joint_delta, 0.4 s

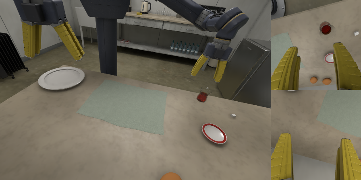R joints 83 35 -82 101 -134 116 -144, 592 -170 271, 0 0 -100, 17 99 0, 110. L joints 45 57 -44 97 106 -112 33, 578 445 161, 10 -7 -99, 54 84 -1, 85. Camera 1002 -21 453, -76 22 -62, 21 97 9

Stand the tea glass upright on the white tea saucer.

R500500500499500500499500 L446501538423446575351499
